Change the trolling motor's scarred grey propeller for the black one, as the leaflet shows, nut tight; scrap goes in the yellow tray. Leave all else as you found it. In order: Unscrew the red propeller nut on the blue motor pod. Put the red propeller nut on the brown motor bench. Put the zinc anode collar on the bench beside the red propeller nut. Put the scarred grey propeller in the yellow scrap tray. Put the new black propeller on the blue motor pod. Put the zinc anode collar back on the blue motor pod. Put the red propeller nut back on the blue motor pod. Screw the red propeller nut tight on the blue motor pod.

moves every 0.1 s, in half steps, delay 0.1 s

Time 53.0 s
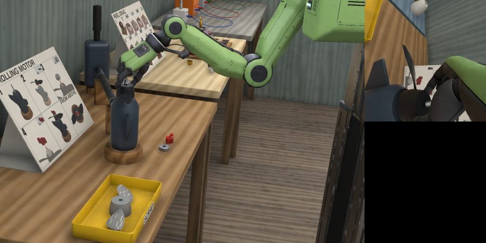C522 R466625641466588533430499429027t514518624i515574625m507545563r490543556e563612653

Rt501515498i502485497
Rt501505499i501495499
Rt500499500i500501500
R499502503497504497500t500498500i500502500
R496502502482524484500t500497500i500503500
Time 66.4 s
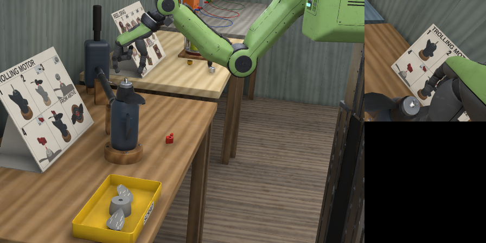C522 R469612644500600500401500487034t516513624i515580625m507544569r490541562e551606658

R594512588500534500500
R599530591500538500500
R593558582501536497500m500500501
R583584573501530497500
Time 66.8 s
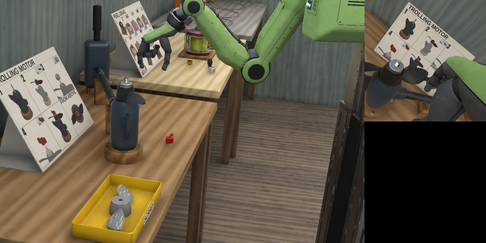C522 R488616662499600499401499512035t516513624i515581625m506544574r490540566e564613671

R572606563501522497500
R562616554500516500500
R545622540500506500500
R527620523500498500500
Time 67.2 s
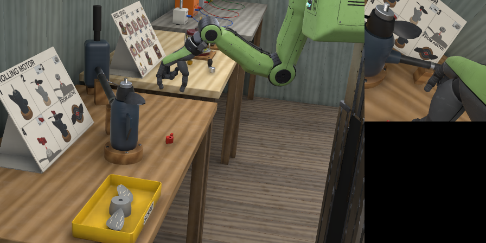C522 R502638674500600500404500526035t516513624i515581625m506544574r490540566e589618686

R513608510500492500500
R505592502500492500500
R502568499500492500500
R500546500
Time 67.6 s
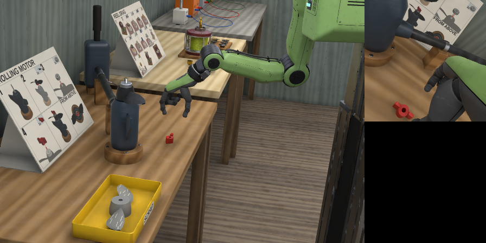C522 R505659676500600500402500522035t516513624i515581625m506544574r490540566e600619688

R500524500
R500508500
hold
hold
hold
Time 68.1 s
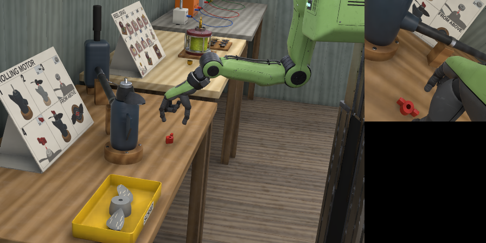C522 R505664676500600500402500520035t516513624i515581625m506544574r490540566e601619687

R492520497500496500500t500505500i500496500
R482544494500494500500t500504500
R482560494500494500500t500509500i500491500m500500498r500500498
R488562497500494500500t500501500i500499500m501500500r500500501
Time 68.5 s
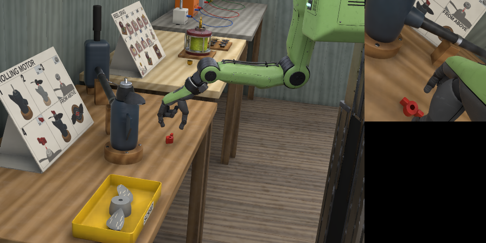C522 R502670676500600500402500518030t516516624i515577625m506544574r490540566e600619685

R496550500t500507499i500493499m500500499r500500499
R500532500t499498500i499502500m500500501r500500501
R500514500
Ri500504501
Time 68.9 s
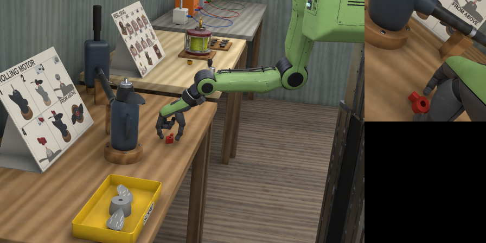C522 R501679675500600500401500515024t515520624i515574625m506544573r490540565e598620683

hold
hold
Rt500508500i500491500
Rt500512501i500487500
Rt500512500i500487499
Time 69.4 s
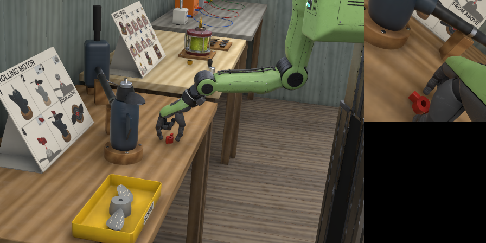C522 R501679675500600500401500515021t515522624i515572626m506544574r490540566e598620682

Rt500510500i500493500
Rt500501499i500498499
Rt501505498i501492498m500500499r500500499
Rt501510497i502486496m500500497r500500497
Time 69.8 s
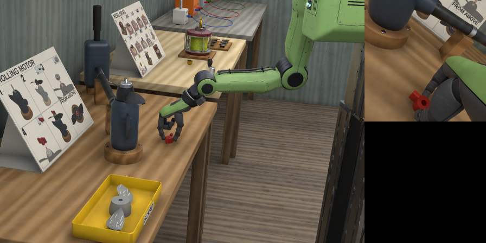C522 R501679675500600500401500515012t515528625i515565626m506544574r490540566e598620682

Rt501515496i502485496
Rm500500497r500500497
Rt501516496m500500497r500500497
R500492500t502515496m500500497
